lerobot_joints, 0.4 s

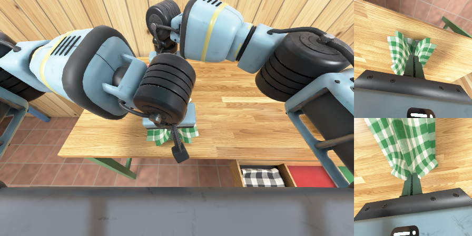R joints 126 -1 -89 59 -88 93 -123, 589 34 937, 3 0 -100, -5 100 0, 2. L joints 125 16 -85 125 -98 98 -70, 388 19 938, 29 2 -96, -5 100 1, 2. Torso joints 360. Base. Head 0 55. Camera 203 0 1250, 57 0 -82, 0 -100 0
{"right_j1.pos": 125.8, "right_j2.pos": -0.8, "right_j3.pos": -88.8, "right_j4.pos": 59.2, "right_j5.pos": -87.5, "right_j6.pos": 92.6, "right_j7.pos": -122.8, "right_grip.pos": 2, "left_j1.pos": 125.5, "left_j2.pos": 16.0, "left_j3.pos": -85.5, "left_j4.pos": 124.7, "left_j5.pos": -98.4, "left_j6.pos": 98.5, "left_j7.pos": -69.8, "left_grip.pos": 2, "t1.pos": 360.2, "forward.pos": 0.0, "left.pos": 0.0, "turn_left.pos": 0.0, "pan.pos": 0.1, "tilt.pos": 55.0}

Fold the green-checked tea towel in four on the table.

{"right_j1.pos": 130.2, "right_j2.pos": -1.3, "right_j3.pos": -86.6, "right_j4.pos": 57.2, "right_j5.pos": -85.3, "right_j6.pos": 96.8, "right_j7.pos": -124.5, "right_grip.pos": 2, "left_j1.pos": 131.0, "left_j2.pos": 16.7, "left_j3.pos": -81.2, "left_j4.pos": 120.4, "left_j5.pos": -87.9, "left_j6.pos": 99.3, "left_j7.pos": -73.3, "left_grip.pos": 0, "t1.pos": 356.1, "forward.pos": 0.0, "left.pos": 0.0, "turn_left.pos": 0.0, "pan.pos": 0.1, "tilt.pos": 55.0}
